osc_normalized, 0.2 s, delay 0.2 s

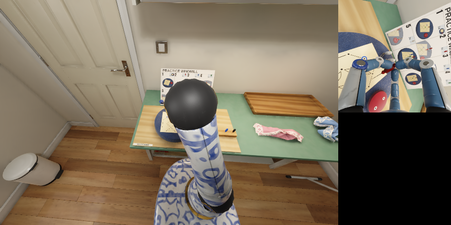R 558 129 968, 77 14 -62, 46 -80 39, 10, tips 0 -14 132, 10 5 132, -12 8 133. Base. Head 0 50. Camera 17 152 1540, 64 0 -77, 0 -100 0

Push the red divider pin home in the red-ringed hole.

[0.001, 0.002, -0.001, 0.026, -0.132, 0.002, 0.91, 0.000, 0.000, 0.000, -0.007, 0.005, -0.002, 0.001, -0.008, -0.004, 0.000, 0.000, 0.000, 0.000, 0.000]
